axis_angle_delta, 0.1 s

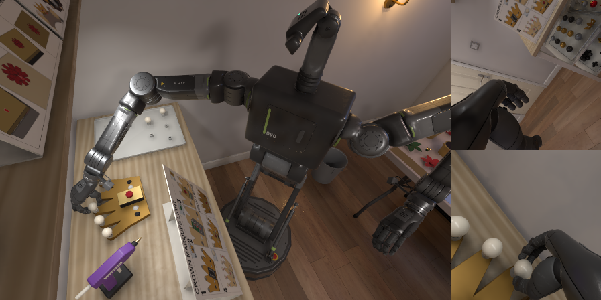R 533 -533 58, 0 1 -100, 96 -28 0, 27, tips 17 24 124, 24 66 126, 5 67 125, -10 43 56, -22 42 51. L 113 434 162, 36 27 -89, -77 63 -11, 60, tips 15 -9 124, 21 -84 125, 4 -84 125, -12 -85 122, -27 -84 111. Base. Camera 632 90 896, -58 -31 -75, -53 85 5

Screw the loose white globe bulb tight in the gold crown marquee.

right position: 0.0 0.0 0.1; rotation: -0.29 -0.24 -0.93 0.2; gripper: 3.1; thumb: 0.1 -0.2 0.0; index: 0.0 0.3 0.0; middle: 0.0 0.2 0.0; ring: 0.0 0.0 0.0; little: 0.1 -0.1 0.0
left position: 0.0 0.0 0.0; rotation: -0.94 0.33 -0.05 0.1; thumb: 0.0 0.0 0.0; index: 0.0 0.0 0.0; middle: 0.0 0.0 0.0; ring: 0.0 -0.1 0.0; little: -0.1 -0.3 -0.2
base: 0.0 0.0 0.0
